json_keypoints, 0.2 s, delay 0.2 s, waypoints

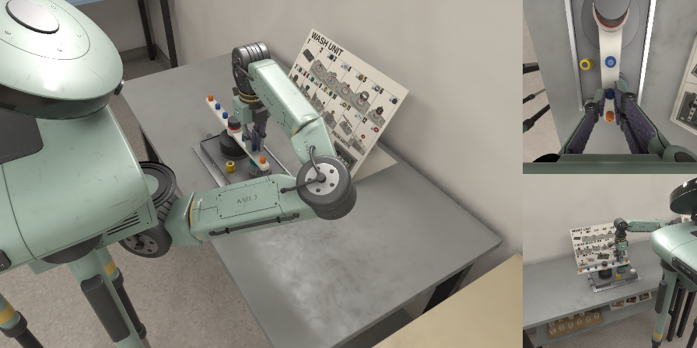R 553 163 134, 1 1 -100, 100 0 1, 14. Base. Camera 155 -573 824, 36 63 -69, 87 -50 0
{"arm": {"points": [552.3, 161.1, 254.2, 536.4, 162.8, 134.1, 570.1, 162.9, 134.4]}, "base": [0.0, 0.0, 0.000]}

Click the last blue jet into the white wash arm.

{"arm": {"points": [552.6, 161.4, 261.5, 538.9, 162.8, 141.4, 567.7, 162.9, 141.6]}, "base": [-0.1, 0.0, 0.000]}
